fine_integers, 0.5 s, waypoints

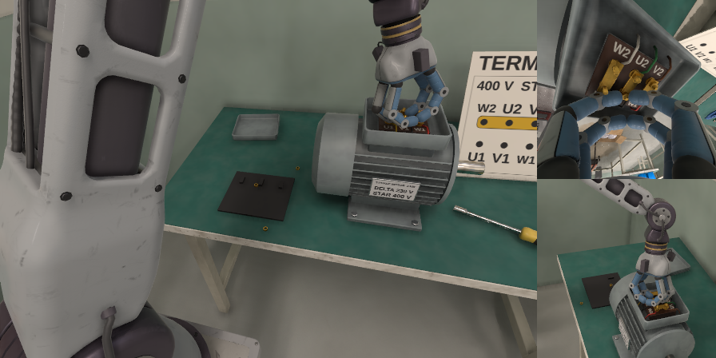R 791 -337 230, -12 -32 -94, 51 -83 21, 7, tips 18 -12 130, 18 11 131, -18 8 130, -18 -8 130. Base. Camera 275 -215 535, 70 23 -68, 25 -96 -7
79104,-33689,22995,27507,7383,-2912,683,1835,-1206,13043,1842,1077,13123,-1842,803,12995,-1842,-760,12993,0,0,0

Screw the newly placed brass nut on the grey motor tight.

79105,-33688,23114,27425,7628,-2881,1441,1835,-1606,13043,1842,1477,13123,-1842,1103,12995,-1842,-1060,12993,3,0,-1
